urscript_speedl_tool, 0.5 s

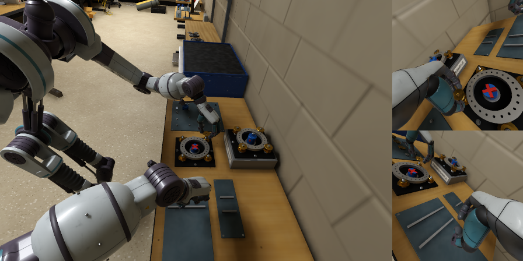R 42 652 344, -1 100 0, 89 1 46, 10, tips 24 37 133, 26 79 135, 8 54 93. L 113 673 743, -1 100 -1, -87 0 49, 32, tips 22 -30 153, 34 -83 154, 9 -82 154. Base. Camera 1554, 6 66 75, 100 -8 0

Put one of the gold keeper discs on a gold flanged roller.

speedl(in_tool([0.000, 0.000, 0.000, 0.00, 0.00, 0.00]), a=5) # right
rq_move(234) # right
set_thumb([0.000, 0.000, 0.000]) # right
set_index([0.000, 0.000, 0.000]) # right
set_middle([0.000, 0.000, 0.000]) # right
speedl(in_tool([0.002, -0.001, 0.014, 0.00, 0.00, 0.00]), a=5) # left
rq_move(218) # left
set_thumb([0.000, 0.000, 0.000]) # left
set_index([0.000, 0.000, 0.000]) # left
set_middle([0.000, -0.002, 0.000]) # left
set_base([0.000, 0.000, 0.000])
